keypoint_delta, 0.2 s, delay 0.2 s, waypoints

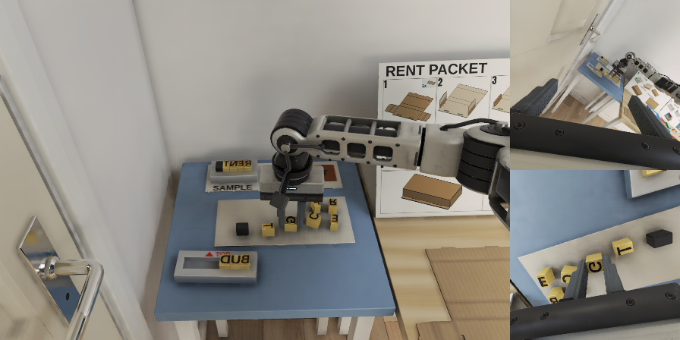R 46 619 557, 0 100 0, -100 0 8, 23. L -99 340 -102, -13 29 95, 90 -37 23, 110. Camera 648, -3 66 75, 100 4 0

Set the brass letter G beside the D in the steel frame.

R500485500495500500505500500 L500500500
